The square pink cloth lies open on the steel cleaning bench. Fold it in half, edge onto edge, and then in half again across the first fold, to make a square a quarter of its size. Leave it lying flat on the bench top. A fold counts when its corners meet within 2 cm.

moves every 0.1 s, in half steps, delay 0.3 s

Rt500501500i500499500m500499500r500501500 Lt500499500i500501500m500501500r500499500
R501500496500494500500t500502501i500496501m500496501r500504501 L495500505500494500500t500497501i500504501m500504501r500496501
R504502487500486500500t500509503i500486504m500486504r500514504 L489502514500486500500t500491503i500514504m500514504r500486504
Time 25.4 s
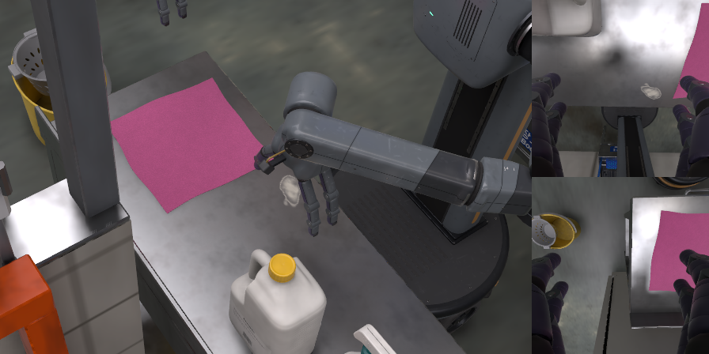C555 R462847612500600500558500418152t522413676i522587676m478587676r478413676e532797690 L538848485500600500443500582151t522588676i522412676m478412676r478588676e639796453

R506504477500476500500t500504500i500496500m500496500r500504500 L478504525500476500500t500496500i500504500m500504500r500496500
R508506468500470500500i500499499m500499499r500501499 L468506533500470500500t500498499i500502499m500502499r500498499
R509508464500466500500t500500498i500502497m500502497r500498497 L463508540500466500500t500500498i500499498m500499498r500501498
R511510461500464500500t500503499i500499499m500499499r500501499 L460508544500464500500t500498499i500502499m500502499r500498499
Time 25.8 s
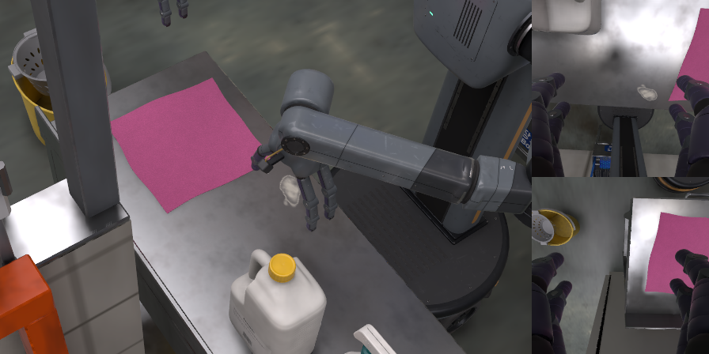C555 R463848610500600500566500425140t522419678i522578678m478578678r478422678e531796689 L536849488500600500434500576140t522581678i522422678m478422678r478578678e635796454

R510510459500466500500t500504499i500497499m500497499r500503499 L460508546500466500500t500496499i500503499m500503499r500497499
R510510459500466500500t500505500i500496500m500496500r500504500 L460510544500466500500t500495500i500504500m500504500r500496500
R510512459498464500500t500504500i500496500m500496500r500504500 L460512544498466502500t500496500i500504500m500504500r500496500
R510512459498464500500t500504500i500495500m500495500r500505500 L460512544498466502500t500496500i500505500m500505500r500495500
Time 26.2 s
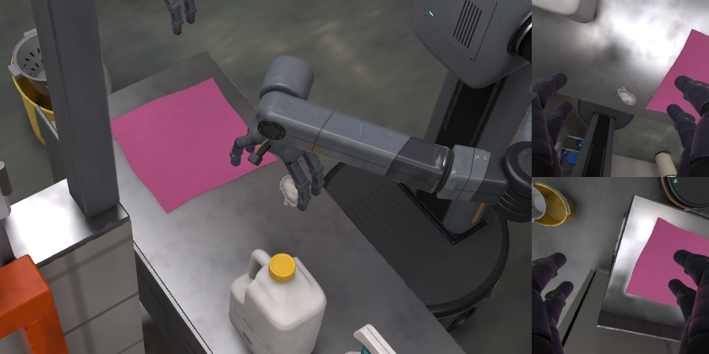C555 R465850601500600501583500445138t522421676i522578676m478578676r478422676e528795685 L527850497500600500417500556137t522579676i522422676m478422676r478578676e625796459

R513514461500466500500t500508500i500495500m500495500r500505500 L460512544500464500500t500492500
R513516461500466500500t500503500i500495500m500495500r500505500 L460514544500464500500t500497500i500504500m500504500r500496500
R511518461500466500500t500507500i500495500m500495500r500505500e488494478 L462518544500466502500t500493500i500504500m500504500r500496500
R509518464500466500500t500501500i500495500m500495500r500505500e488494478 L461518542500466502500t500498500i500505500m500505500r500495500
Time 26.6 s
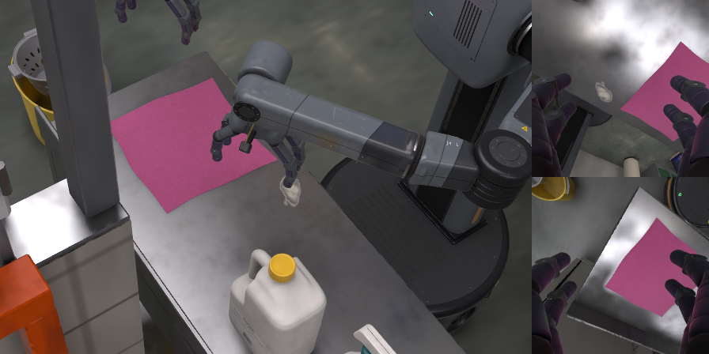C555 R467853592500600500595500469126t522428676i522573676m478573676r478427676e525795680 L518853507501600500405501531125t522572676i522428676m478428676r478572676e615796465

R509520464498466500500t500508500i500495500m500495500r500505500e490494482 L461520542500466502500t500492500i500505500m500505500r500495500
R509522464498466500500t500507500i500495500m500495500r500505500 L462520544500466502500t500498500i500505500m500505500r500495500
R510522466500466500500t500508500i500495500m500495500r500505500 L461522542500466500500t500492500i500505500m500505500r500495500
R510522466500464500500t500505500i500494500m500494500r500506500 L461522542500466500500t500494500i500505500m500505500r500495500
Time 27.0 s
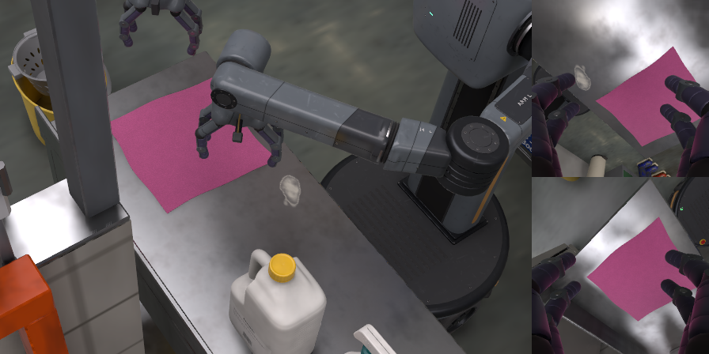C555 R469857584500600500600500496114t522433676i522567676m478567676r478433676e522793675 L509857517500600500400500504114t522566676i522433676m478433676r478567676e605797473

R508522468498464500500t500506500i500495500m500495500r500505500 L465524539498466502500t500492500i500505500m500505500r500495500
R508520470498466500500t500505500i500494500m500494500r500506500 L468522535498466502500t500495500i500506500m500506500r500494500
R507516474500466500500t500506500i500495500m500495500r500505500 L473516530500464502500t500494500i500505500m500505500r500495500
R506514478500466500500i500494500m500494500r500506500 L478514525500464502500t500495500i500506500m500506500r500494500
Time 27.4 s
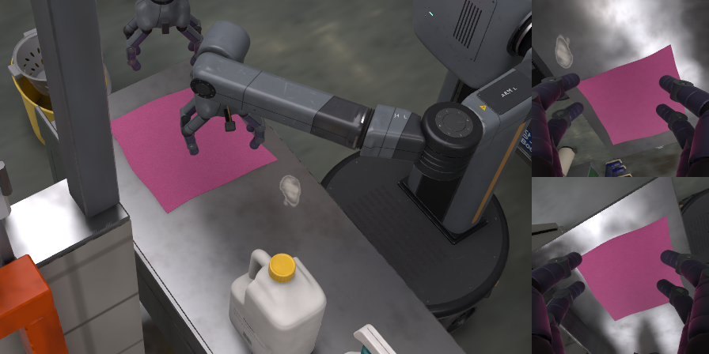C555 R471862576500600500597500523099t522443676i522560676m478560676r478440676e519793670 L501862526501600500403501478099t522558676i522439676m478439676r478561676e597799482

R505512485498472500500t500505500i500495500m500495500r500505500 L485512517500470502500t500494500i500505500m500505500r500495500
R504508489498478500500t500499500i500495500m500495500r500505500 L489508514500480500500i500505500m500505500r500495500
R503504493500486500500t500503500i500495500m500495500r500505500 L493504507500488500500i500505500m500505500r500495500
Rt500504500i500493500m500493500r500507500 Li500502500m500502500r500498500
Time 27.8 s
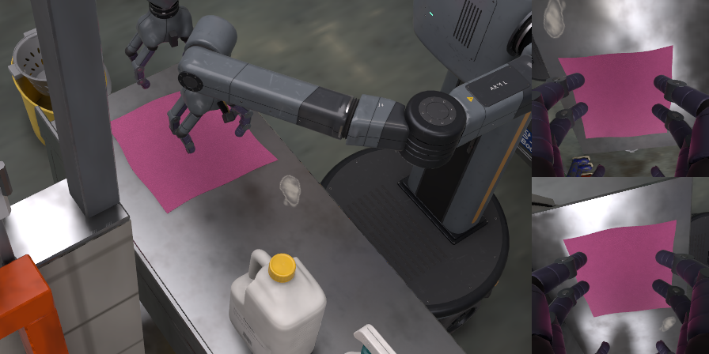C555 R472866571500600500589500546086t522449676i522554676m478554676r478446676e517794667 L496866532500600500412500453086t522551676i522446676m478446676r478555676e592801488

Rt500512499i500485499m500485499r500515499 Lt500495500i500508500m500508500r500492500
Rt500503500i500495500m500495500r500505500 Lt500499500i500501500m500501500r500499500
Rt500497500i500504500m500504500r500496500 Lt500501500i500501500m500501500r500499500
L500498502
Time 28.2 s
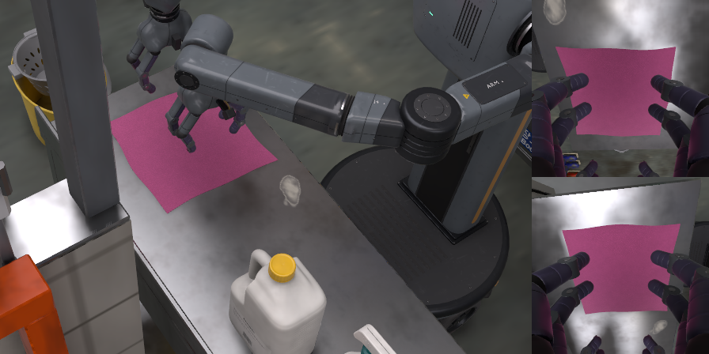C555 R472866570500600500586500552071t522455676i522545676m478545676r478455676e517794666 L495867532501600500414501448078t522547676i522450676m478450676r478550676e591801489

Ri500505500m500505500r500495500
R502502500t500504500i500497500m500497500r500503500 L500502500t500499500i500502500m500502500r500498500
R502522500t500505500i500492500m500492500r500508500 L504522501t500496500i500505500m500505500r500495500
R504546499500498500500t500502500i500498500m500498500r500502500 L509546502500498500500t500498500i500502500m500502500r500498500
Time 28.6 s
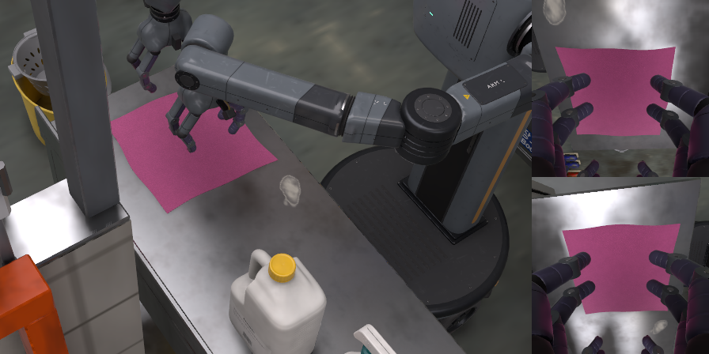C555 R472866571500600500586500551077t522452676i522548676m478548676r478452676e517794666 L495866533500600500414500449077t522548676i522452676m478452676r478548676e591801489

R504564499t500503500i500496500m500496500r500504500 L511564502t500496500i500506500m500506500r500494500
R504574499500498502500t500510498i500488498m500488498r500512498e497514496 L511572502500498502500t500490499i500514498m500514498r500486498
R504576499500498502500t500501500i500498500m500498500r500502500e497512494 L510576500500496502500t500499500i500502500m500502500r500498500
R504574499498496500500t500506499i500491499m500491499r500509499e497514494 L508574500t500493499i500509499m500509499r500491499
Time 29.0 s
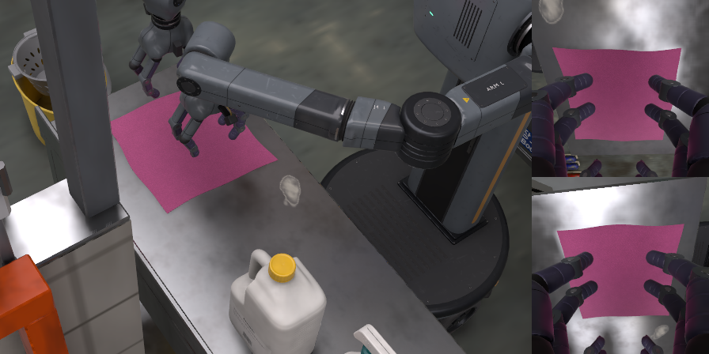C555 R473875570501600500585499552068t522456676i522543676m478543676r478457676e517797666 L496875533500600500415500448070t522545676i522455676m478455676r478545676e592805488

R502566500t500499501i500502501m500502501r500498501 L504566499500498500500t500500501i500498501m500498501r500502501
R500556500t500502501i500500501m500500501r500500501 L502556502498498500500t500498500i500501500m500501500r500499500
R498540500500498502500 L500540502500496500500t500500501
R500528502 L502528500t500499500
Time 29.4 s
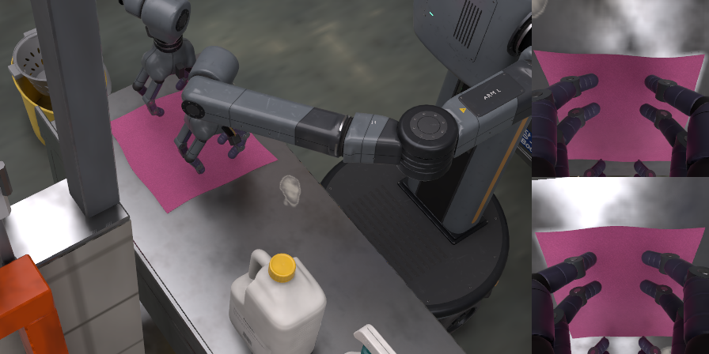C555 R473892570500600500584500554053t522463675i522535675m478535675r478465675e516800664 L498891533500600500416500446054t522538675i522464675m478464675r478536675e593812487

R502512500498498500500 L502514500
L502504500498500502500
hold
L500498500500500500500
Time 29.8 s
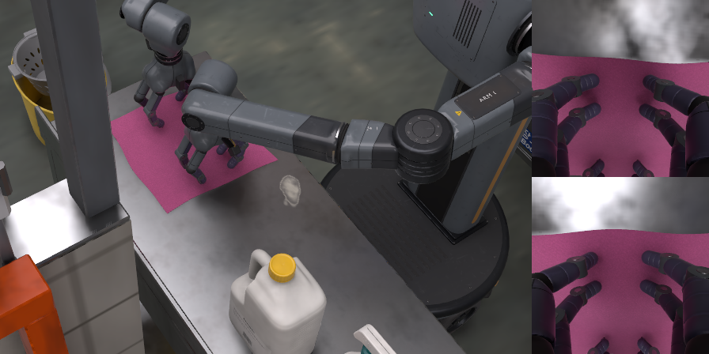C555 R473898570500600500583500555056t522463676i522537676m478537676r478463676e515802663 L498898533500600500417500445055t522538676i522463676m478463676r478537675e593815488

R500500500
hold
R500502500 L500502500
R500504500 L500504500
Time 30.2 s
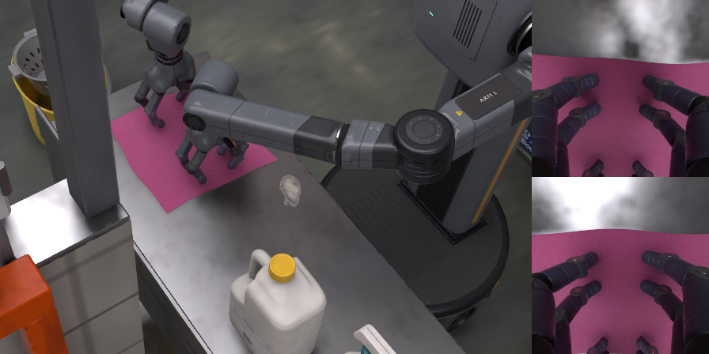C555 R473898570500600500583500555055t522463676i522537676m478537676r478463676e515802663 L498898533500600500417500445055t522537676i522463675m478463675r478537675e593815488

hold
R502502500 L502502500
R502502500 L502502500
R500504500 L500504500
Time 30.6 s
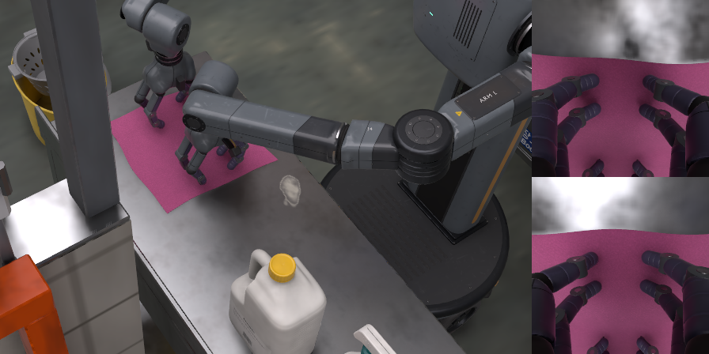C555 R473899570500600500583500555055t522463676i522537676m478537676r478463676e515802663 L498899533500600500417500445055t522537676i522463675m478463675r478537675e593815488

hold
R500502500 L500502500
hold
hold
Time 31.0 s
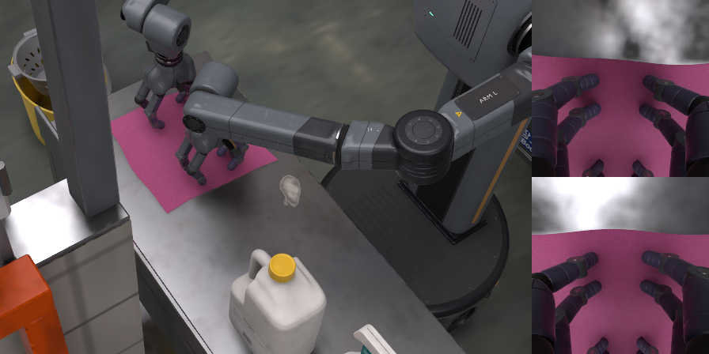C555 R473899570500600500583500555055t522463676i522537676m478537676r478463676e515803663 L498899533500600500417500445055t522537676i522463675m478463675r478537675e593816488

R500502500 Li500500501
R500504500 L500502500
R500506500 L500504500
hold
L500506500
Li500499500
R500506500
hold
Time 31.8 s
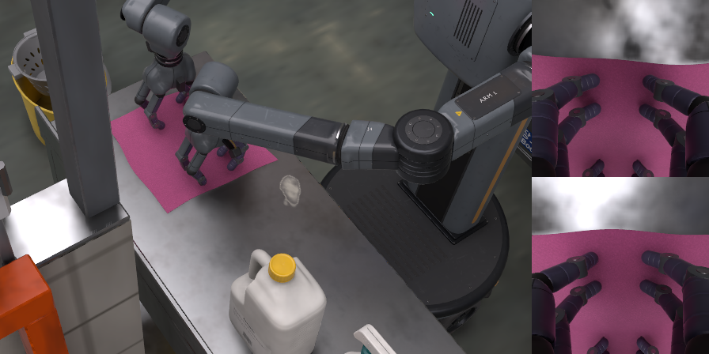C555 R473900570500600500583500555055t522463676i522537676m478537676r478463676e515803663 L498899533500600500417500445055t522537676i522464676m478463675r478537675e592816489

Li500498501
Lm500500501
Lt500499500
Rt500505500i500495500m500495500r500505500 Lt500495500i500504500m500504500r500496500
Li500505500m500505500
Rt500505500i500495500m500495500r500505500 Lt500495500m500505500r500496500
Rt500505500i500495500m500495500r500505500 Lt500495500i500505500m500505500r500496500
Rt500505500i500495500m500495500r500505500 Lt500495500i500504500m500505500r500496500
Rt500505500i500495500m500495500r500505500 Lt500495500i500504500m500505500r500496500
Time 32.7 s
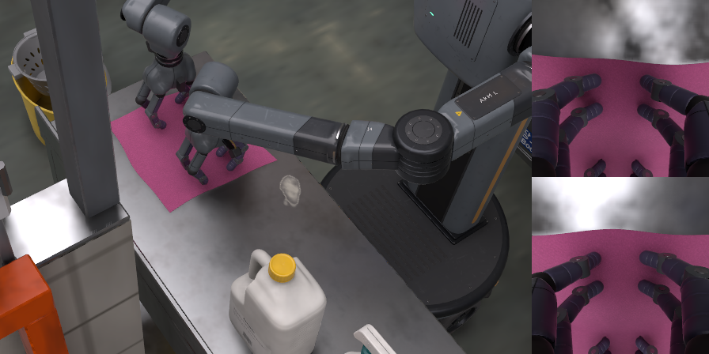C555 R473900570500600500583500555047t522468676i522533676m478533676r478467676e515803663 L498899534500600500417500445046t522533676i522467676m478467676r478533675e592816489

R500508500t500505500i500495500m500496500r500505500 Lt500495500i500504500m500504500r500496500
Rt500506500i500495500m500496500r500505500 Lt500495500i500504500m500504500r500496500
Rt500505500i500495500m500496500r500505500 Lt500495500i500504500m500504500r500496500
R498506500t500506500i500495500m500496500r500505500 L500506498t500496500i500504500m500504500r500496500
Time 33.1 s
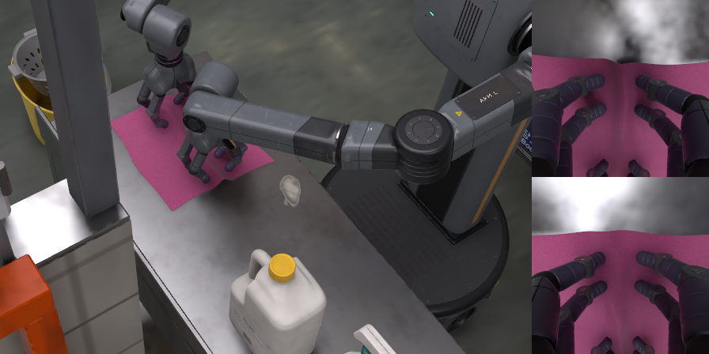C555 R473900570500600500583500555036t522474676i522529676m478528676r478473676e515803663 L498899534500600500417500445036t522526676i522472675m478472676r478529675e592816489

Rt500506500i500496500m500496500r500505500 Lt500496500i500504500m500504500r500496500
R500508500t500506500i500496500m500496500r500505500 Lt500496501i500504501m500504501r500496501
Rt500506500i500496500m500496500r500505500 Lt500496501i500503501m500504501r500496501
Rt500506500i500496501m500496501r500505500 Lt500496500i500504500m500504500r500496500
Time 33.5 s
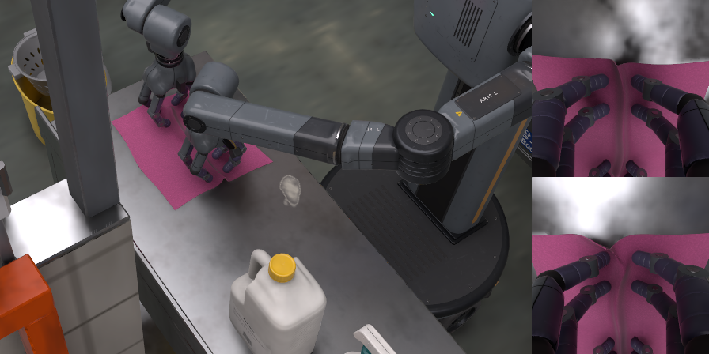C555 R473900570500600500583501555024t522480676i522523676m478523675r478478676e515803663 L498899533499600500417499445025t522521676i522476675m478477675r478524675e593816488

Rt500506499i500496500m500496500r500505500 Lt500494500i500505500m500505500r500494500
Rt500506500i500495500m500496500r500505500 Lt500495500i500505500m500505500r500494500
Rt500505500i500495500m500495500r500505500 Lt500495500i500504500m500505500r500495500
Rt500505500r500505500 L500508498t500495500i500504500m500505500r500494500
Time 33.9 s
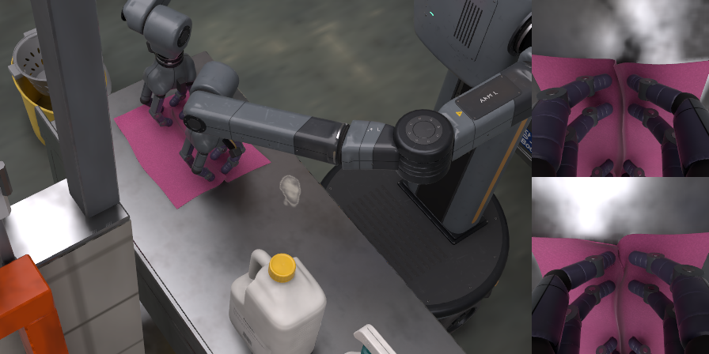C555 R473900570499600500583501555013t522487676i522519676m478519676r478484676e515803663 L498899533499600500417499445015t522515676i522481676m478482676r478519676e593816488

Rt500506500i500495500m500495500r500505500 Lt500495500i500504500m500505500r500494500
R500508502t500506500i500495500m500495500r500505500 Lt500495500i500505500m500505500r500494500
Rt500506500i500495500m500495500r500505500 L500508500t500500499i500505500m500505500r500494500
Ri500494500m500495500r500506500 Lt500501500i500505500m500506500r500494500
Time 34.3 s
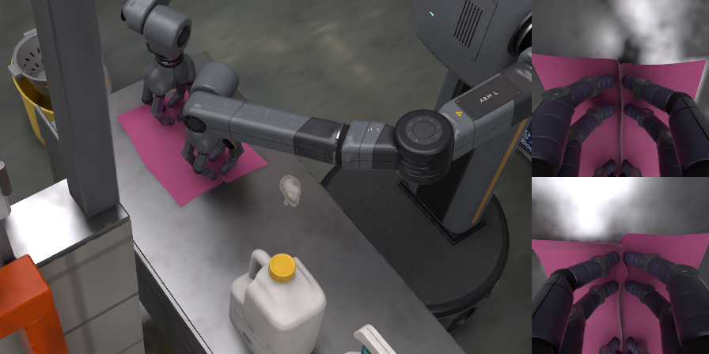C555 R473900570499600500583501555003t522493676i522515676m478514676r478490676e515803663 L498899533499600500417499445005t522509676i522485676m478487676r478512676e593816488

Rt500502498i500498499m500494499r500507499 Li500506500m500502500r500493499
Rt500502498m500493499 L500508498i500506500m500501499r500497499
R500510502t500508497i500491497m500492497r500509496 Li500507499
Rt500517493i500478491m500479490r500522489 L500508500t500498499i500503499m500504499r500495498
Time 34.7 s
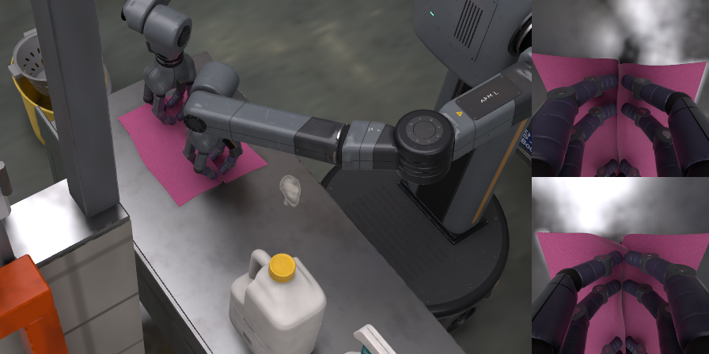C555 R473899570499600500583501555002t522494678i522515677m478512677r478492678e515803663 L498899533499600500417499445002t522510676i522489677m478488677r478510678e593816488

R500508502502500500500t500525486i500466482m500467481r500534479 Lt500489495i500514493m500515494r500484493
Rt500528483i500461478m500462477r500538475 L498506498t500480490i500527485m500527486r500472485
Rr500538476 Lt500473485i500537477m500537477r500462476
Rm500463478 L500506500i500536478m500537478
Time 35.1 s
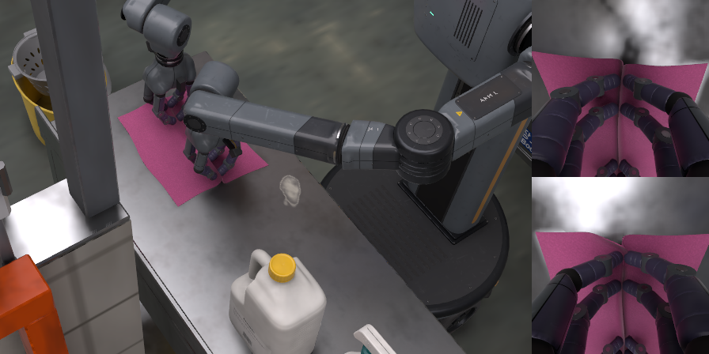C555 R473899570500600499583501555000t522495677i522514677m478511677r478493677e515803663 L498899533499600500417499445001t522511677i522491677m478489677r478509677e593816488

Lt500474486
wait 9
Rt500527484
hold
L500504500
R498490502 L500488498
R498466500 L498464498
R495442497 L495442497
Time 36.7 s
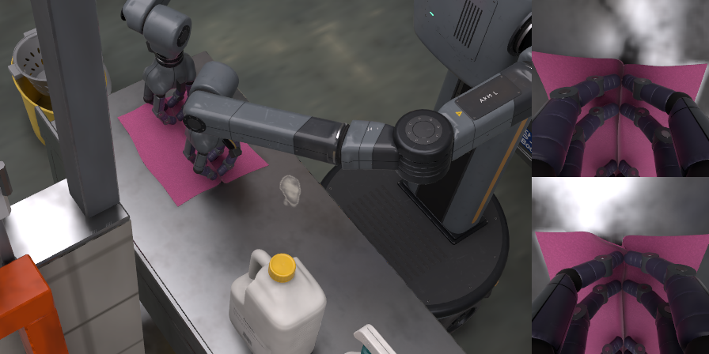C555 R473899570500600500583501555000t522496677i522514677m478511677r478493677e515803663 L498899533499600500417499445000t522510676i522491676m478490676r478508677e593816488

R495430497 L495430497
R493426495 L495426495502498498500
R491430494502500498500 L491428494
R486430490 L486432490500500500500
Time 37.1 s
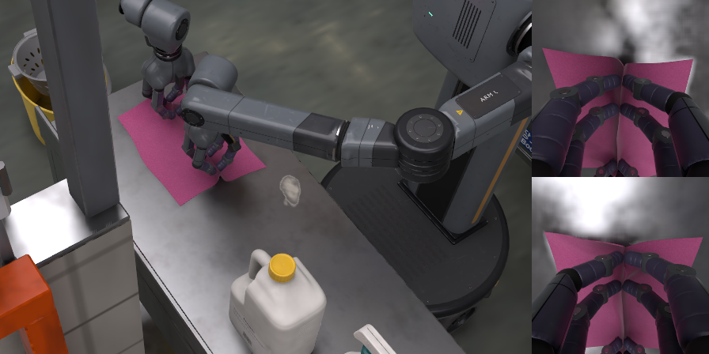C555 R472891570500600500583500555000t522496677i522514677m478511677r478493677e516800664 L497890533499600500417499445000t522510676i522491676m478489676r478508677e593811487

R486432489e498476488 L486432490
R490444490e498478488 L490444492
R493462495 L493460493
R497480496 L495482497
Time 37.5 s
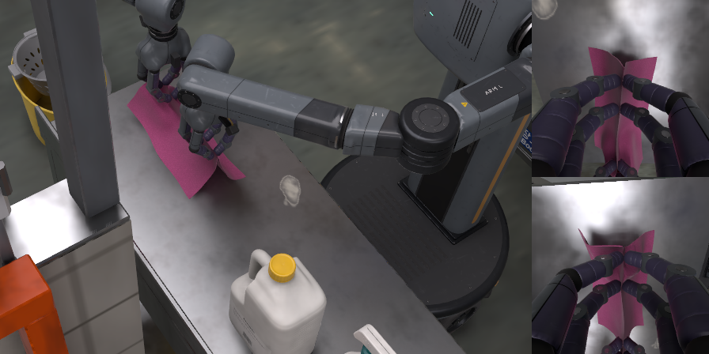C555 R470875568501600500583500555000t522496677i522514677m478511677r478493677e516796663 L495874531500600501417500444000t522510676i522491676m478489676r478508677e592804488

hold
L500500500
R500500500
hold
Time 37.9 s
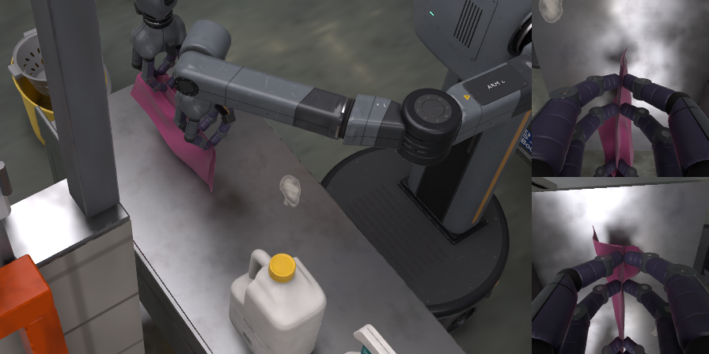C555 R469867567501600500583499555000t522496677i522514676m478511677r478493677e515794662 L493867530500600500417500444000t522510676i522491676m478489676r478508677e591802489

hold
hold
hold
hold
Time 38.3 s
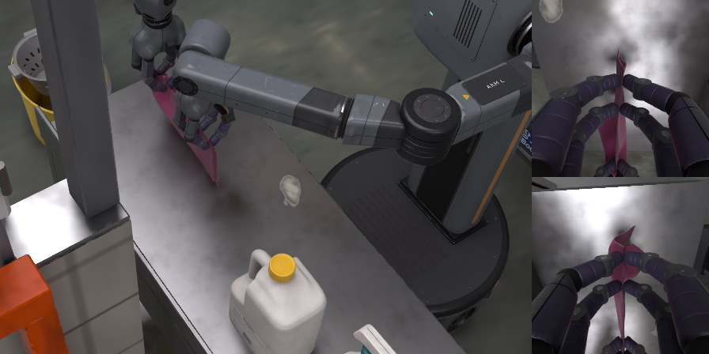C555 R469867567501600500583499555000t522496677i522514676m478511677r478493677e515794662 L493867530500600500417500444000t522510676i522491676m478489676r478508676e591802489

hold
hold
hold
L500500500
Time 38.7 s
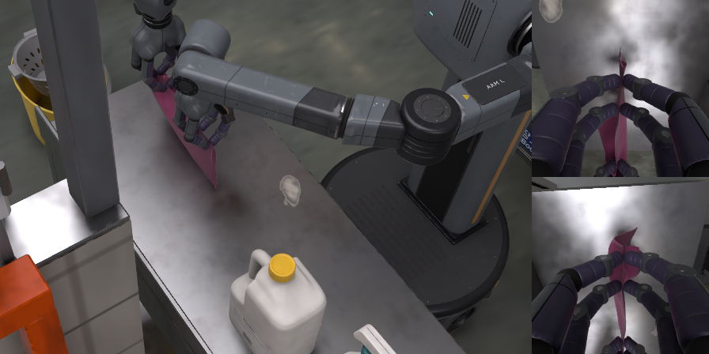C555 R469868567501600500583499555000t522496677i522514676m478511677r478493677e515794662 L493867530500600500417500444000t522510676i522491676m478489676r478508676e591802489

Lr500463477
hold
hold
hold
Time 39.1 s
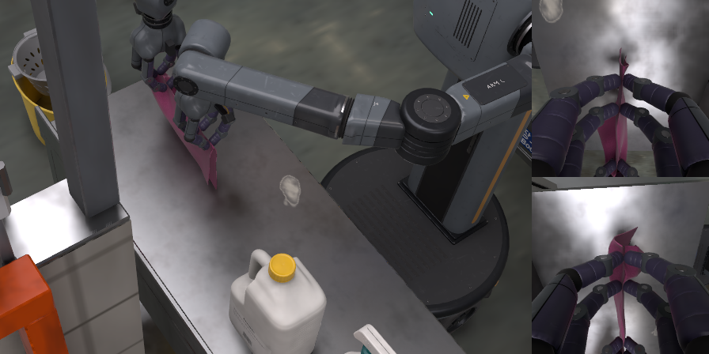C555 R469868567501600500583499555000t522496677i522514676m478511677r478493677e515794662 L493867530500600500417500444000t522510676i522492675m478489676r478508676e591802489

hold
hold
hold
hold
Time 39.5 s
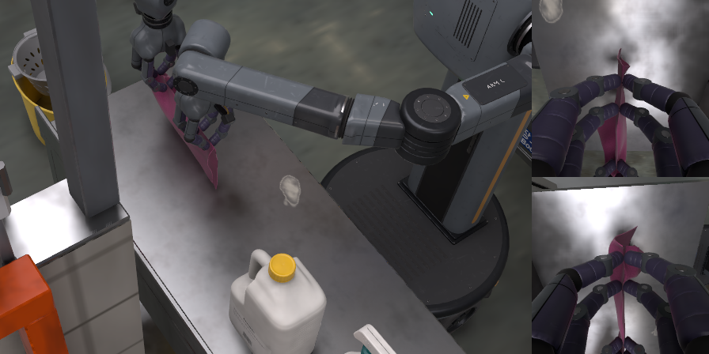C555 R469868567501600500583499555000t522496677i522514676m478511677r478493677e515794662 L493867530500600500417500444000t522510676i522492676m478489676r478508676e591802489

hold
hold
hold
hold
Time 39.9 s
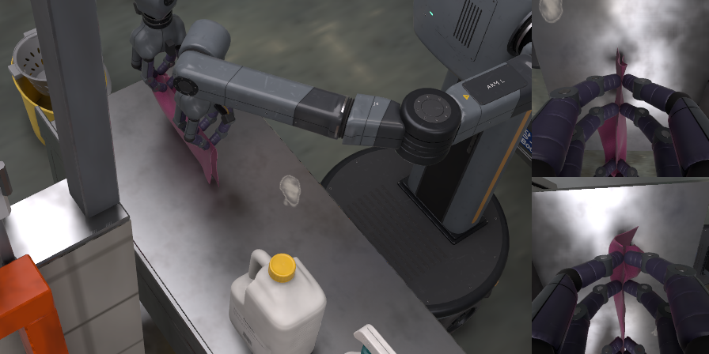C555 R469868567501600500583499555000t522496677i522514676m478511677r478493677e515794662 L493867530500600500417500444000t522510676i522492675m478489676r478508676e591802489

hold
hold
hold
hold
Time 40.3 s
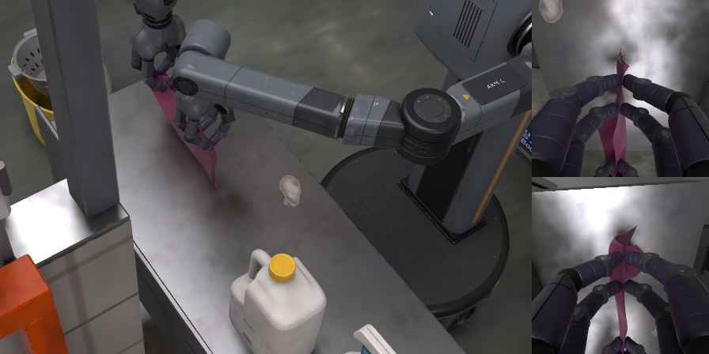C555 R469868567501600500583499555000t522496677i522514676m478511677r478493676e515794662 L493867530500600500417500444000t522510676i522492675m478490676r478508676e591802489

hold
hold
hold
hold
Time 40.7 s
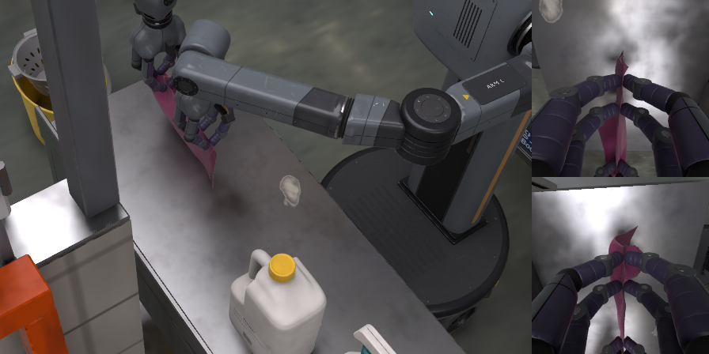C555 R469868567501600500583499555000t522496677i522514676m478511677r478493676e515794662 L493867530500600500417500444000t522510676i522492675m478490676r478508676e591802489

hold
hold
hold
hold
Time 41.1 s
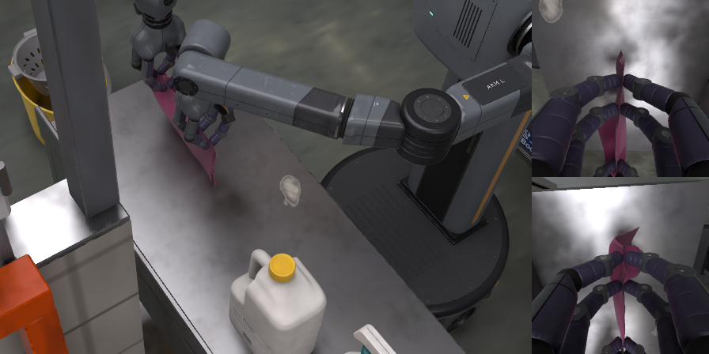C555 R469868567501600500583499555000t522496677i522514676m478511677r478493676e515794662 L493867530500600500417500444000t522510676i522492675m478490676r478508676e591802489

hold
hold
hold
hold
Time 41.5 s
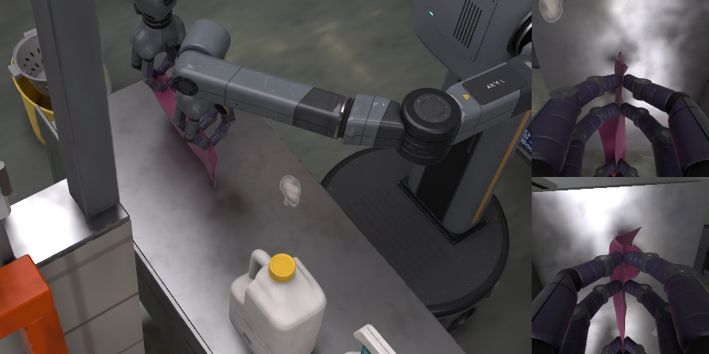C555 R469868567501600500583499555000t522496677i522514676m478511677r478494676e515794662 L493867530500600500417500444000t522510676i522492675m478490676r478508676e591802489

hold
hold
hold
hold
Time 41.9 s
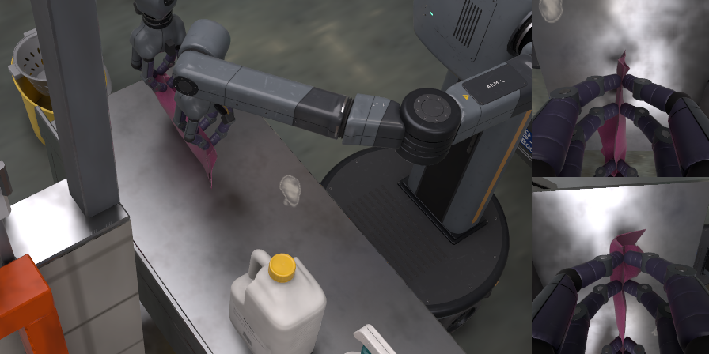C555 R469868567501600500583499555000t522496677i522514676m478511677r478494676e515794662 L493867530500600500417500444000t522510676i522492675m478490676r478508676e591802489

hold
hold
hold
hold
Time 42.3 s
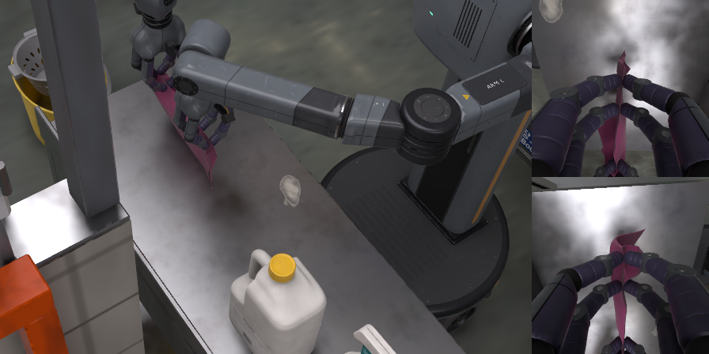C555 R469868567501600500583499555000t522495677i522514676m478511677r478494676e515794662 L493867530500600500417500444000t522510676i522492675m478490676r478508676e591802489

hold
hold
hold
hold
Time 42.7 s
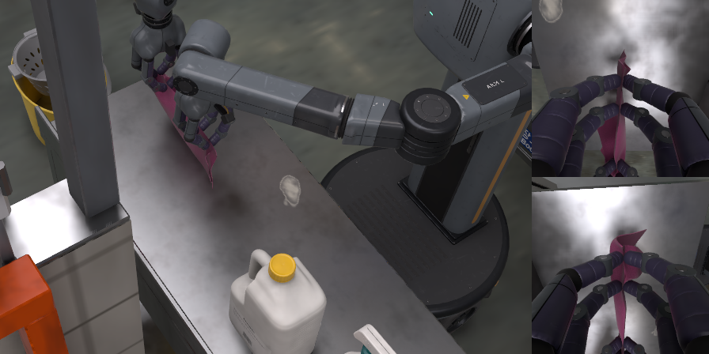C555 R469868567501600500583499555000t522495677i522514676m478511677r478494676e515794662 L493867530500600500417500444000t521510676i522492675m478490676r478508676e591802489

hold
hold
hold
hold
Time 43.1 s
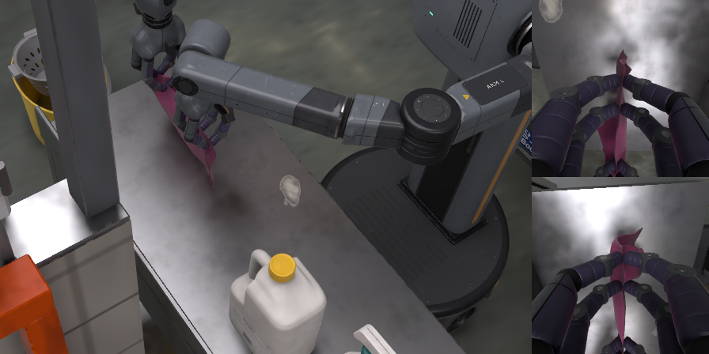C555 R469868567501600500583499555000t522495677i522514676m478511677r478494676e515794662 L493867530500600500417500444000t521510676i522492675m478490676r478508676e591802489

hold
hold
hold
hold
